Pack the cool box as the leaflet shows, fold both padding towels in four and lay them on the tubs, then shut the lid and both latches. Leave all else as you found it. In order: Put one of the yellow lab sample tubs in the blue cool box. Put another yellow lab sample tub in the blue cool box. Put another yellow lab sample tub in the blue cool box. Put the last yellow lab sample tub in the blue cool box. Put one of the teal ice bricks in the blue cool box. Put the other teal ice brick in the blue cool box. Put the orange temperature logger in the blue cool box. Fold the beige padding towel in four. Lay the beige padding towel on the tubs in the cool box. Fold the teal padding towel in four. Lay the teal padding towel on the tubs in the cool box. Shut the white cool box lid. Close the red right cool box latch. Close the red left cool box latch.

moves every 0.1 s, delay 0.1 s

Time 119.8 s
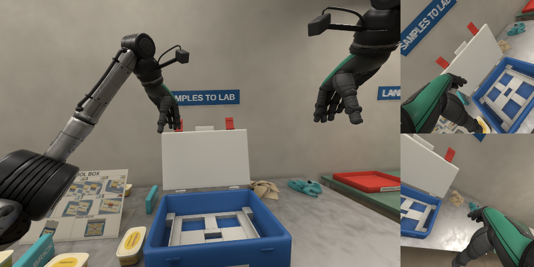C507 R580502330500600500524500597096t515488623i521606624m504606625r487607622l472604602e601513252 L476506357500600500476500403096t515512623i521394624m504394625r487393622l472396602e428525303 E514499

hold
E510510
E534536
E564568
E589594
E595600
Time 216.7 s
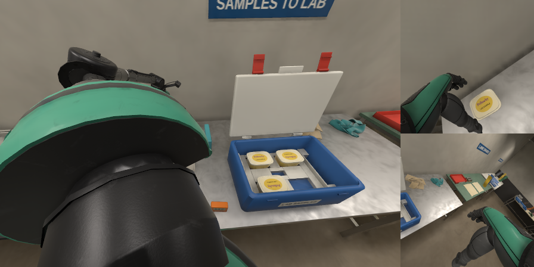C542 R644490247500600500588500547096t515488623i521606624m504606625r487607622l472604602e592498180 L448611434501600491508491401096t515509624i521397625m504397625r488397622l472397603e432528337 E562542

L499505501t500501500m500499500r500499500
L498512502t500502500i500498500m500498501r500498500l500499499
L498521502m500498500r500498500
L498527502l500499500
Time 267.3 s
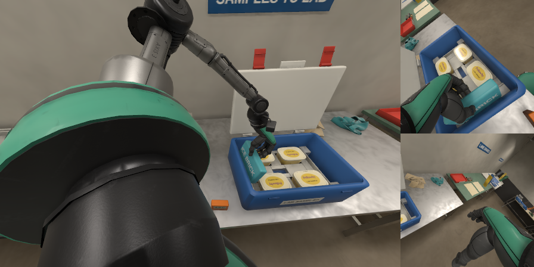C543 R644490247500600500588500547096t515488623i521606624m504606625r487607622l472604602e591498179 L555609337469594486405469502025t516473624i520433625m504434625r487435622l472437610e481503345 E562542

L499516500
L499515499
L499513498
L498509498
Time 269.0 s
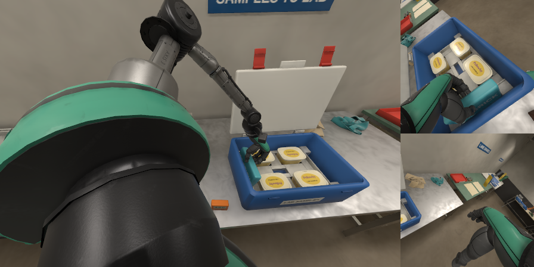C543 R644490247500600500588500547096t515488623i521606624m504606625r487607622l472604602e591498179 L554620338470594486404470502025t515473624i520433625m504434625r487435622l472437610e485508347 E562542

L500504499
L499504500
L499504500
L499504500
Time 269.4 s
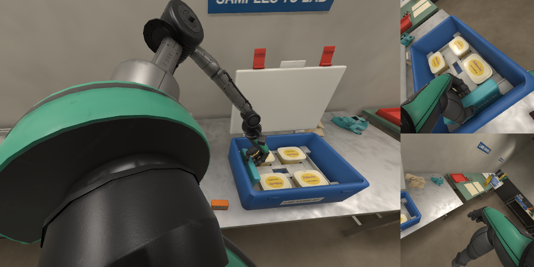C543 R644490247500600500588500547096t515488623i521606624m504606625r487607622l472604602e591498179 L554623338470594486405470502025t515473624i520433625m504434625r487435622l472437609e486509347 E562542

L499504500500500500500
L499506501
L499498501
Lm501508498l501501500
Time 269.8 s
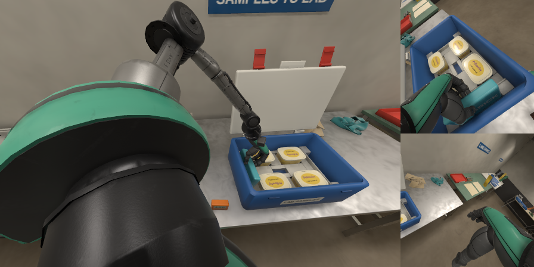C542 R644490247500600500588500547096t515488623i521606624m504606625r487607622l472604602e592498180 L554623338471595486404471502025t515474624i520434625m504435624r487436622l472438609e487510348 E562542

hold
hold
hold
hold
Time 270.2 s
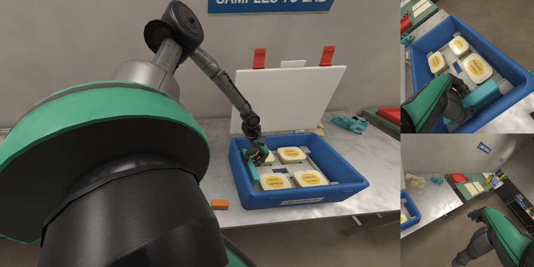C543 R644490247500600500588500547096t515488623i521606624m504606625r487607622l472604602e591498179 L554623338471594486404471501025t515474624i520434625m505434625r487436622l472438609e486510347 E562542

L499499500500501499500
L498499499500501498500
L496499499500500498500
L495499499500500497500
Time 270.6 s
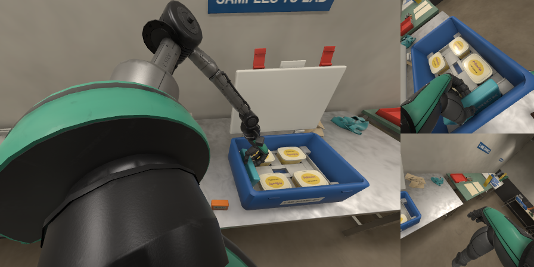C543 R644490247500600500588500547096t515488623i521606624m504606625r487607622l472604602e591498179 L553623337473595486404473502025t515474624i520433625m505434625r487436622l472438609e485510347 E562542

L496500499500500497500
L497502499
L498504499500500500500
L497506499
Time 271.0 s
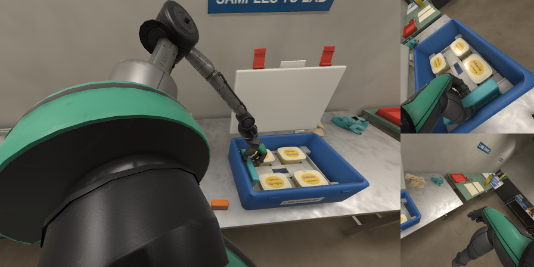C543 R644490247500600500588500547096t515488623i521606624m504606625r487607622l472604602e591498179 L553624337476596486403476501025t515474624i520433625m505434625r487435622l472438609e483510348 E562542

L500498500
L498498500
hold
hold
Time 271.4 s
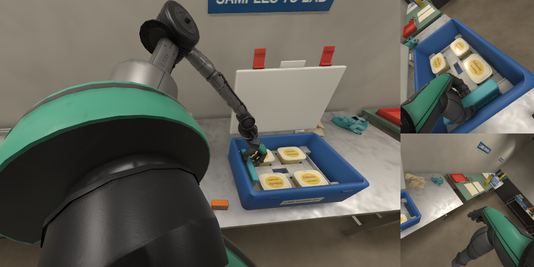C543 R644490247500600500588500547096t515488623i521606624m504606625r487607622l472604602e591498179 L553624337476596486403476501025t515474624i520433625m505434625r487435622l472438609e484510347 E562542

hold
Lm500509496
L498500500t499473491i500516495m500508497
Lt499487497i500507498m500504499r500501500
L499500500t500501500i500499500m500500501r500499500l500499500
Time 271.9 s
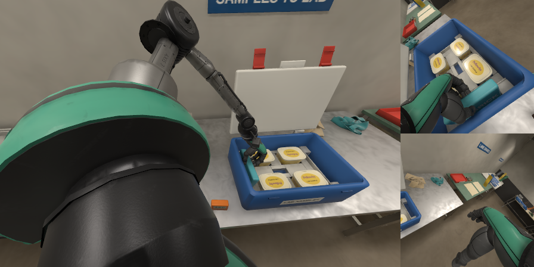C543 R644490247500600500588500547096t515488623i521606624m504606625r487607622l472604602e591498179 L553624337476596486403476501025t515474624i520433625m505434625r487435622l472438609e484510348 E562542

L500501500m500499500
L499500500500500499500t500502500i500498500m500498500r500498500l500498500
Lt500502499i500498500m500497499r500497500l500497500
Lt500504499i500496500m500496500r500496500l500496500
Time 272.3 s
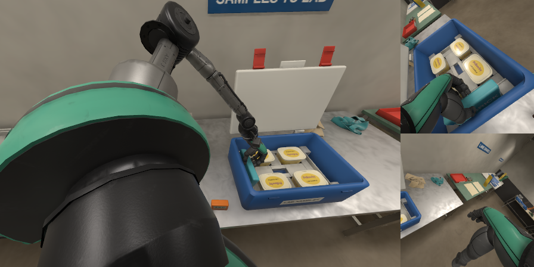C543 R644490247500600500588500547096t515488623i521606624m504606625r487607622l472604602e591498179 L553624338476596486403476502029t516476625i520431625m505432626r487434622l472436609e484510348 E562542

Lt499506499i500496500m500496500r500493499l500490500
Li500498500
Lt499505500r500497500l500493500
L497500500t499505500
